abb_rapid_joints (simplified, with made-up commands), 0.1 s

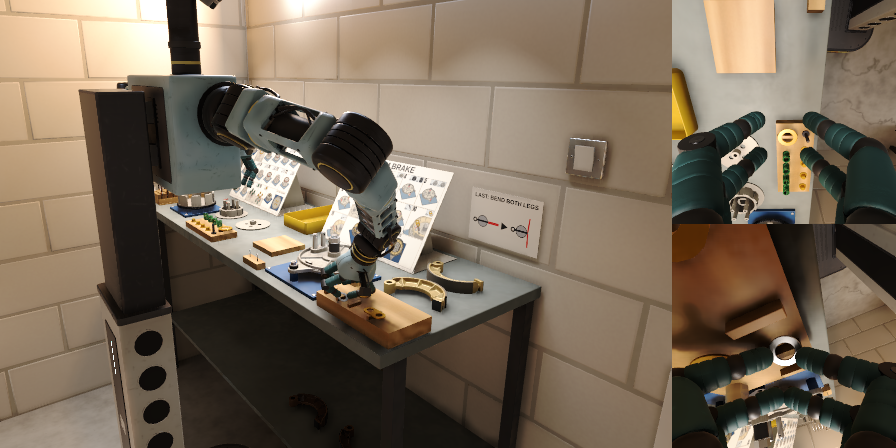R joints 58 84 -102 120 102 -38 -143, 292 -227 47, -3 56 -83, -93 28 23, 15, tips 19 -15 109, 19 16 109, -19 7 109, -19 -7 109. L joints 82 99 -89 140 -95 85 -137, 303 334 200, 0 0 -100, -100 -2 0, 32, tips 19 24 131, 19 -24 131, -19 -24 131, -19 23 131. Torso joints 812. Base. Camera -319 -1090 527, 55 79 -29, 82 -57 0
T_ROB_R: MoveAbsJ [57.5,84.4,-102.1,120.5,102.4,-38.0,-143.1], v10, fine, tool0;
T_ROB_R: g_MoveTo 14.8;
T_ROB_R: Set_thumb [18.6,-15.1,109.2];
T_ROB_R: Set_index [18.6,15.9,108.7];
T_ROB_R: Set_middle [-18.6,6.9,108.9];
T_ROB_R: Set_ring [-18.6,-7.4,108.8];
T_ROB_L: MoveAbsJ [82.0,98.9,-89.3,139.8,-94.7,84.7,-137.4], v10, fine, tool0;
T_ROB_L: g_MoveTo 31.7;
T_ROB_L: Set_thumb [18.9,23.8,131.2];
T_ROB_L: Set_index [18.6,-24.1,131.4];
T_ROB_L: Set_middle [-18.6,-23.6,130.7];
T_ROB_L: Set_ring [-18.6,23.4,131.0];
Set_torso [812.2];
Set_base [0.0,0.0,0.0];

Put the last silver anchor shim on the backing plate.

T_ROB_R: MoveAbsJ [57.5,84.4,-102.1,120.5,102.5,-38.0,-143.2], v10, fine, tool0;
T_ROB_R: g_MoveTo 0.0;
T_ROB_R: Set_thumb [18.6,-12.4,107.2];
T_ROB_R: Set_index [18.6,12.1,106.8];
T_ROB_R: Set_middle [-18.6,3.7,106.1];
T_ROB_R: Set_ring [-18.6,-5.1,106.0];
T_ROB_L: Set_thumb [18.4,24.4,131.1];
T_ROB_L: Set_index [18.6,-24.0,131.4];
T_ROB_L: Set_middle [-18.6,-24.2,130.8];
T_ROB_L: Set_ring [-18.6,23.9,131.1];
Set_base [-0.1,-0.2,0.0];
